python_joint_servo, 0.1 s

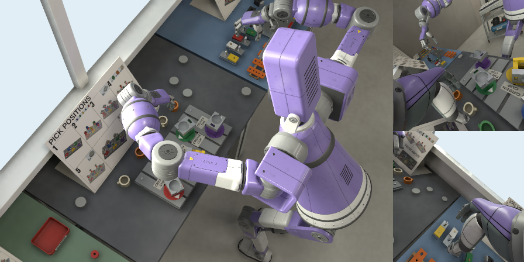R joints 108 98 -78 119 83 -54 15, 439 -391 183, 0 0 -100, 98 18 0, 63, tips 15 8 125, 23 86 125, 6 86 126, -10 40 66. L joints 121 26 -103 64 134 -73 -83, 556 65 130, 0 1 -100, 36 93 0, 63, tips 15 -7 125, 23 -86 125, 6 -85 125, -10 -41 65. Torso joints 396. Base. Camera 32 742 1623, 22 -40 -89, -85 -52 2
right.servo_j([1.892, 1.702, -1.368, 2.085, 1.449, -0.946, 0.259])
right.gripper.move(0.063)
right.move_thumb(0.015, 0.008, 0.125)
right.move_index(0.023, 0.086, 0.125)
right.move_middle(0.006, 0.086, 0.126)
right.move_ring(-0.010, 0.040, 0.066)
left.servo_j([2.115, 0.458, -1.798, 1.123, 2.343, -1.269, -1.450])
left.gripper.move(0.063)
left.move_thumb(0.015, -0.007, 0.125)
left.move_index(0.023, -0.086, 0.125)
left.move_middle(0.006, -0.085, 0.125)
left.move_ring(-0.010, -0.041, 0.065)
torso.move(0.396)
base.move(0.000, 0.000, 0.000)

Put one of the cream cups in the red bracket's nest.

right.servo_j([1.891, 1.701, -1.370, 2.083, 1.448, -0.944, 0.259])
right.move_middle(0.006, 0.087, 0.126)
left.servo_j([2.085, 0.464, -1.838, 1.171, 2.318, -1.057, -1.275])
left.move_index(0.023, -0.087, 0.125)
left.move_middle(0.006, -0.086, 0.125)
